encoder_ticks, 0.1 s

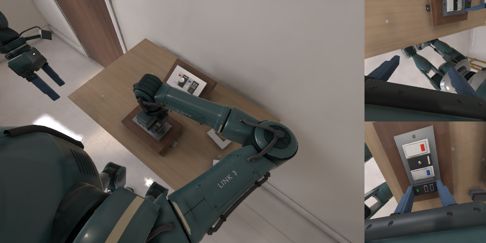R joints 86 35 -93 122 -96 87 12, 348 -93 86, 1 0 -100, 97 -25 1, 49. L joints 84 83 -76 131 -59 82 -170, 290 230 189, -14 -48 -87, -57 -68 47, 110. Torso joints 396. Base. Camera 139 -267 647, 41 16 -90, 40 -92 2
3024,2448,987,3441,953,3040,2187,49,3006,2998,1189,3537,1375,2976,112,110,396,0,0,2048

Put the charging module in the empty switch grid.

3024,2450,987,3440,952,3039,2184,39,3006,2998,1189,3537,1375,2976,112,110,396,0,0,2048
